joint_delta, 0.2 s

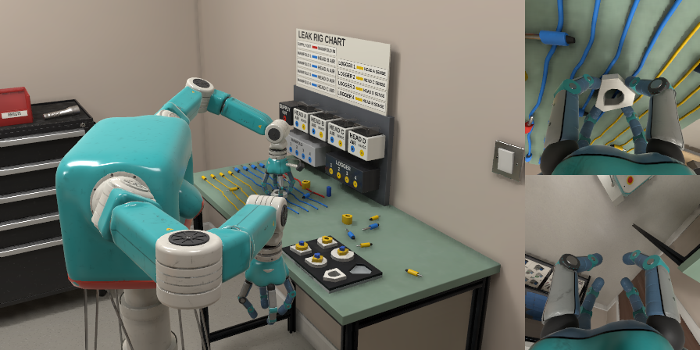R joints 67 82 -66 139 90 -83 62, 311 -290 100, 0 0 -100, 98 18 0, 41, tips 0 -28 123, 28 0 123, 0 27 123, -27 0 123. L joints 43 96 -62 105 -87 67 -60, 370 517 28, 0 0 -100, 17 -99 0, 51, tips 0 32 123, 29 0 123, 0 -33 123, -28 0 123. Torso joints 455. Base. Camera 291 -1264 752, 1 94 -35, 100 -2 -2

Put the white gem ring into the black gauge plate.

R500500500500500500500499t500500500i500500500m500500500r500500500 L521514516513518533523483t500484494i477500490m500523492r524500489 B500500500
